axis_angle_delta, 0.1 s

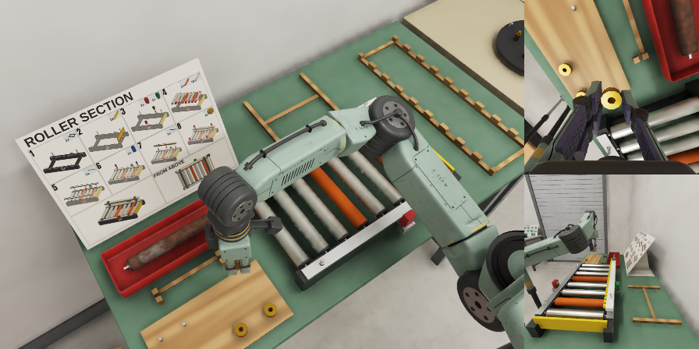R 553 354 993, 0 0 -100, 91 -42 0, 26. Base. Camera 236 486 1815, 46 -29 -84, -55 -84 -2

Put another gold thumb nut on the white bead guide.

position: 1.4 -4.5 1.1; rotation: -0.06 -0.01 1.00 12.5; gripper: 1.6
base: 0.0 0.0 0.0
